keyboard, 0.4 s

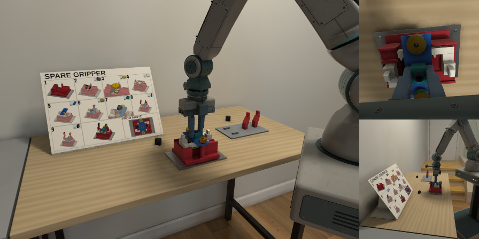R 57 326 756, -1 100 1, 90 0 43, 22. Base. Camera 415, 0 34 94, 100 -1 0

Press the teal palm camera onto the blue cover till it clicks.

> r3 z10
